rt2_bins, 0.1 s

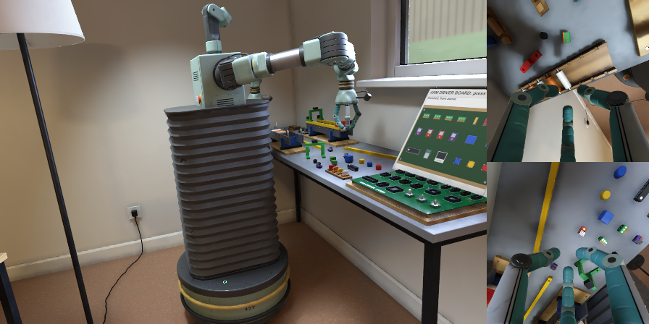R 500 -243 860, 1 0 -100, -100 1 -1, 30, tips 0 -23 147, 20 12 147, -20 12 147. L 325 456 856, 0 16 -99, 0 -99 -16, 35, tips 0 26 147, 22 -12 147, -22 -13 146. Base. Camera -276 -1470 1093, 24 94 -24, 96 -27 -10

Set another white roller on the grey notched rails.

0 128 128 128 128 128 128 201 128 128 128 128 128 128 128 128 128 128 132 116 129 128 128 193 128 128 128 128 128 128 128 128 128 128 128 128
